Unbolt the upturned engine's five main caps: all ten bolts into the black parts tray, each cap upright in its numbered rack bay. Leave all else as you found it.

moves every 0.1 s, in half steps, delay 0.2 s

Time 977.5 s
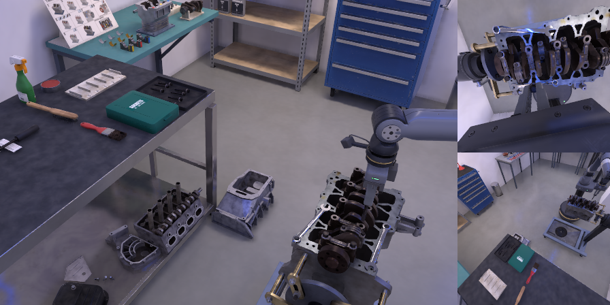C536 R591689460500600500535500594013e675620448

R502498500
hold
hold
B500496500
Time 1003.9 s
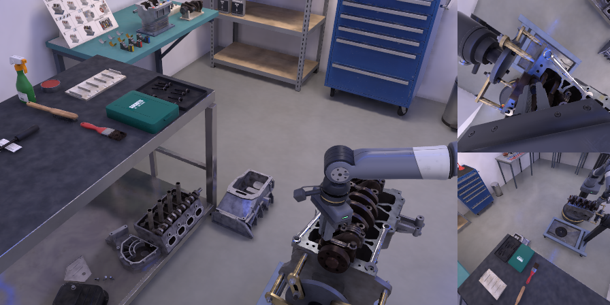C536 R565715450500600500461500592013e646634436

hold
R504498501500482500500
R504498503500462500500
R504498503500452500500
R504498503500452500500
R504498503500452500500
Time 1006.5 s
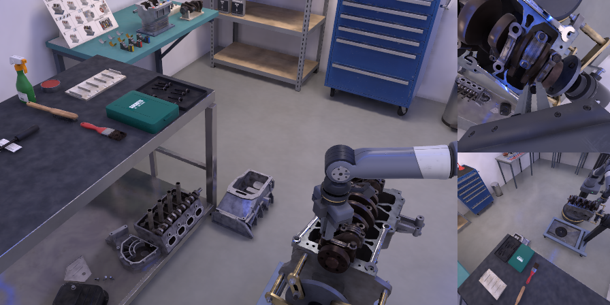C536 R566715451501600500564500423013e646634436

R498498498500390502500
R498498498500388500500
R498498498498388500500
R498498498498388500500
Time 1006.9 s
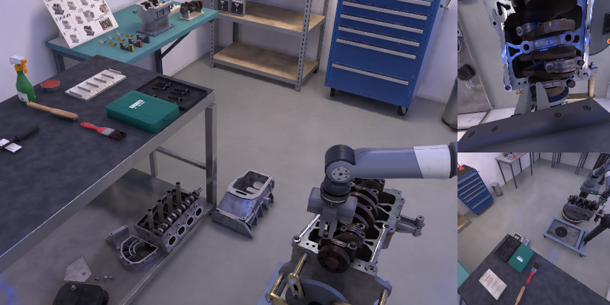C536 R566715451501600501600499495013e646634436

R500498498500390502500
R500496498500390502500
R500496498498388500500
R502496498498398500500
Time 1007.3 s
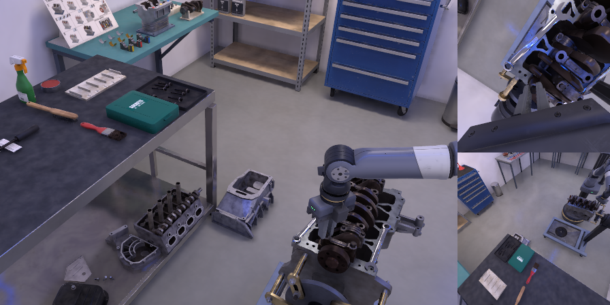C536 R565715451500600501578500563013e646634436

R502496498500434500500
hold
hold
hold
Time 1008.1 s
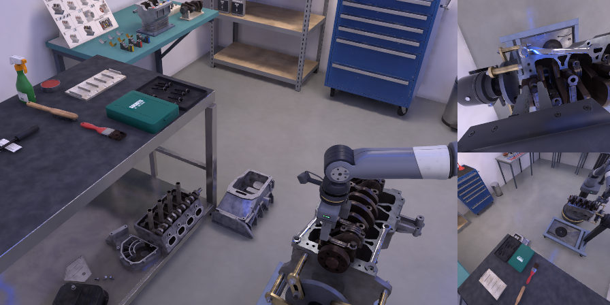C536 R565714450500600501539499592026e646634436

R504500503500524502500
R504500503500568502500
R504498503500598500500
R502498500498606500500
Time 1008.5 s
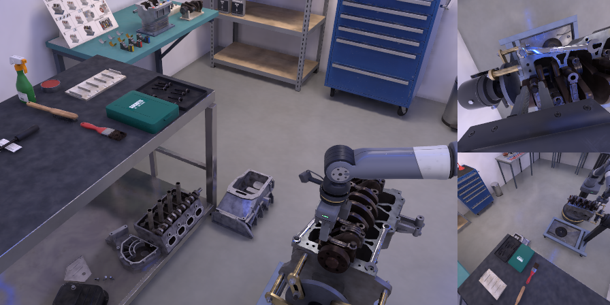C536 R565715451500600500559500581022e646634436

R502498500500608500500
R504498501500606500500
R502498500500608500500
R502498500500606500500
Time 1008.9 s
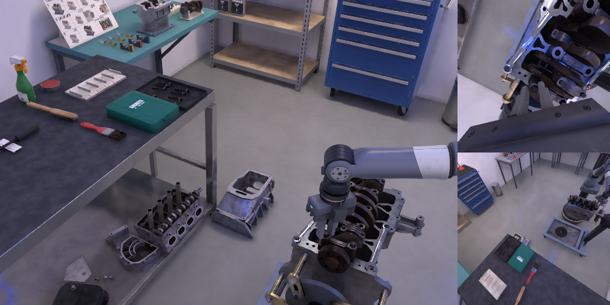C536 R565715451500600500599500514022e646634436

R502498500500608500500
R504498501500608500500
R504498501500606500500
R504498501500608500500
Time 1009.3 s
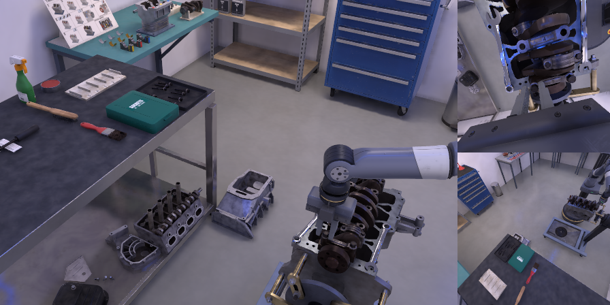C536 R565715451500600500579500439022e646634436

R502498500500606500500
R502498500500608500500
R502498500500608500500
R504498501500608502500
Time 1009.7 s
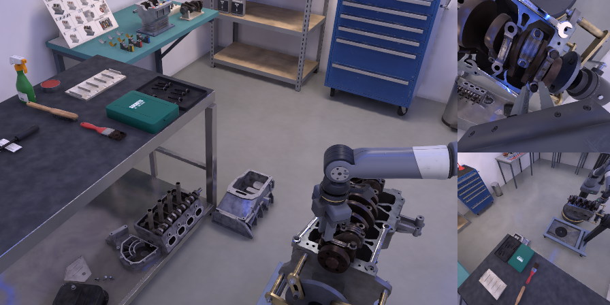C536 R565715451500600500511500401022e646634436

R504498501500610502500
R504496501500608500500
R502498500500608500500
R502498500500608500500
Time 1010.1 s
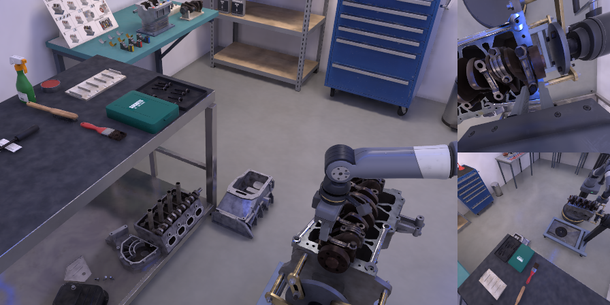C536 R565715451500600500428500431022e646634436

R504498501500608500500
R504498501500606500500
R502498500500608500500
R502498500500608502500
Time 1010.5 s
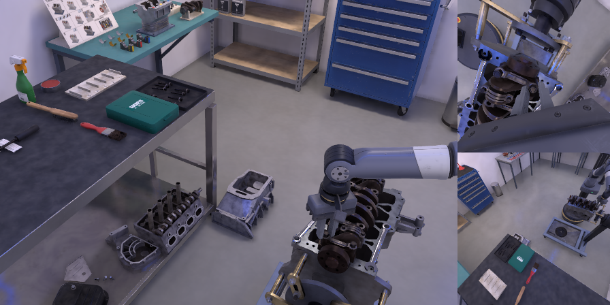C536 R565715450500600500400500494022e646634436

R502498500500608502500
R502498500500608500500
R502498500500584500500
R504498501500540500500
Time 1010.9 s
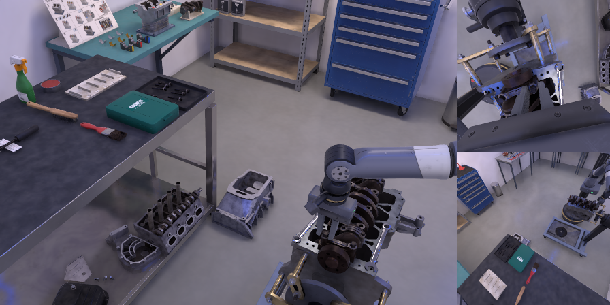C536 R565715451500600500432500573022e646634436

R504498501500510500500
hold
R502498500500500500478
hold
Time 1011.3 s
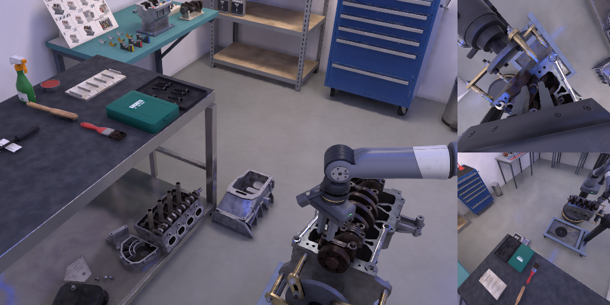C536 R565715451500600500440500580022e646634436

hold
hold
hold
hold
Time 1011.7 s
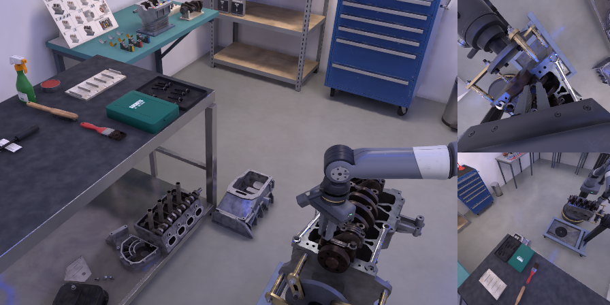C536 R565715450501600500440500580013e646634436

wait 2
R502498502500456502500
R502498502500410502500
R502498502500394500500
R502498502500390500500
R502498502500390502500
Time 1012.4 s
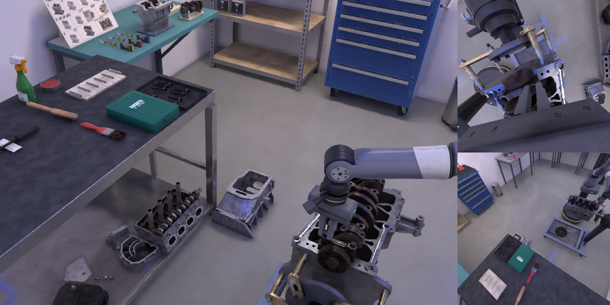C536 R565715450501600500408501540013e646634436

R502498502500392502500
R500498502500390500500
R500498502500392500500
R500498502500390502500
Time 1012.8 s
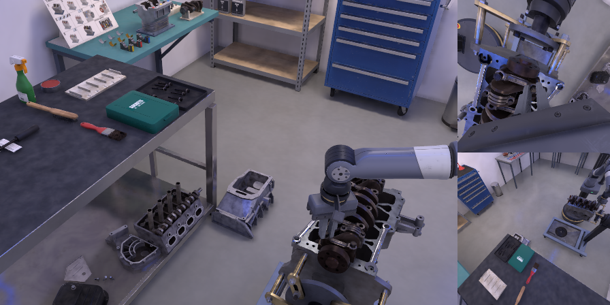C536 R566715450501600500408501461013e646634436

R500498502500390502500
R498498502500390502500
R498498502500392502500
R498498502500392502500
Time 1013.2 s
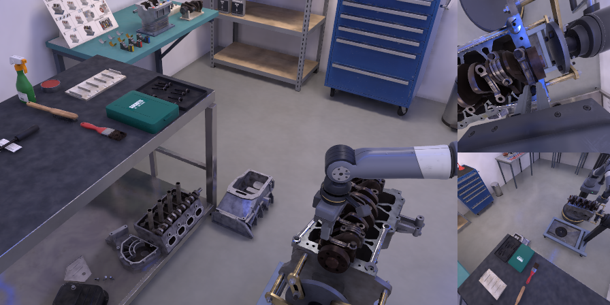C536 R566715450500600500474500403013e646634436

R498498502500390500500
R498498502500392500500
R498498500500392502500
R498498500500390502500
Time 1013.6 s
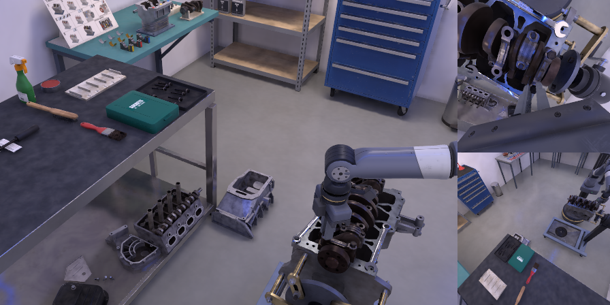C536 R566715451501600500542500409013e646634436

R496498497500390502500
R498498498498390502500
R498498498498392502500
R498498498500392500500
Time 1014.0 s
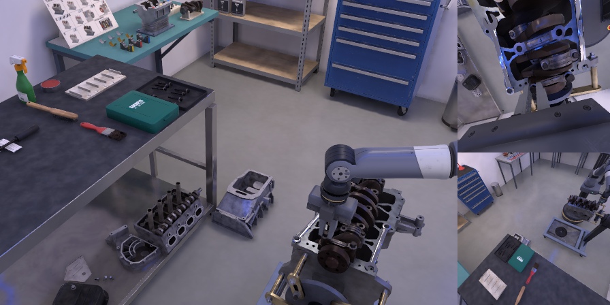C536 R566714451500600500595500468013e646634436

R500498498500392500500
R500498498498392502500
R500498498498390500500
R500498498500390500500
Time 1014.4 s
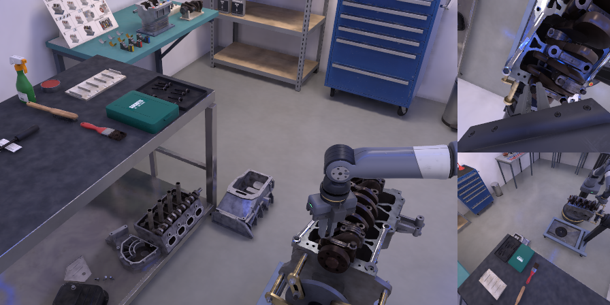C536 R566714451500600500589500546013e646634436

R502498498500400502500
R502498498500436502500
hold
hold
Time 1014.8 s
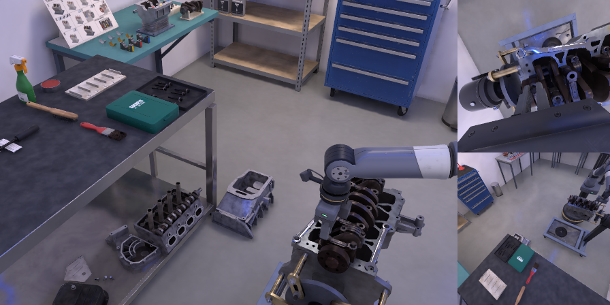C536 R565714451500600500539500592013e646634436

R502498498500500500500
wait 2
R502498498500500500515
R502498498500500500509
hold
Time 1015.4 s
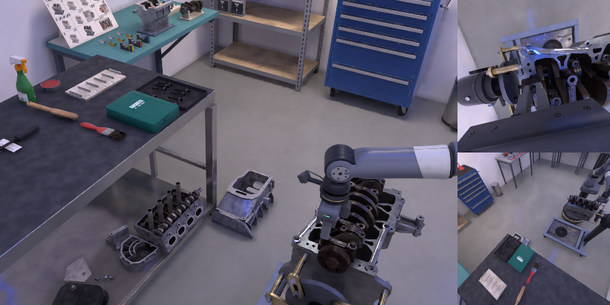C536 R565714451500600501539500592013e646634436

hold
R504498503500508500500
R504498503500546500500
R504498503500586502500
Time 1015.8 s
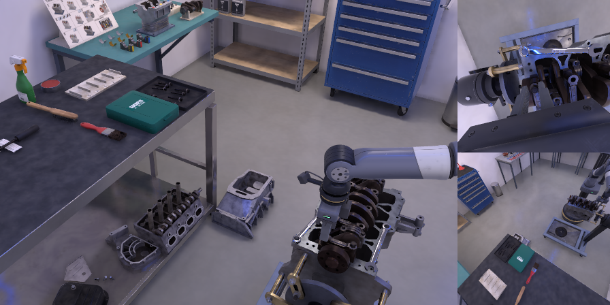C536 R565714450500600501539499592022e646634436

R504498501500604502500
R502496500500606500500
R502498500500608500500
R502500500500608500500
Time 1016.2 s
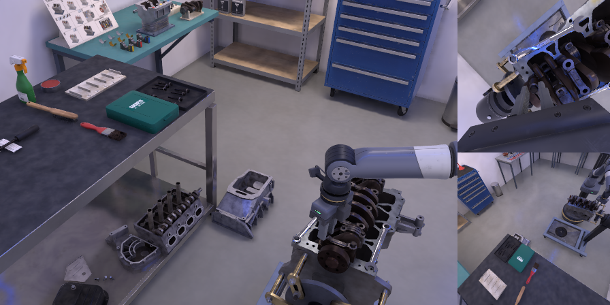C536 R565714451500600500590500543022e646634436

R502498500500608500500
R502498502500606500500
R502498502500608502500
R504498501500608502500
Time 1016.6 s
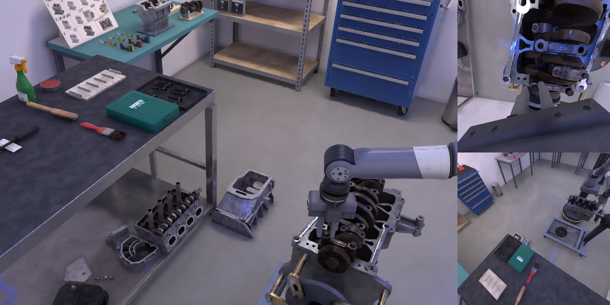C536 R565714451500600500594500465022e646634436

R504498501500608500500
R502498500500608500500
R502498500500608500500
R504498499500606500500
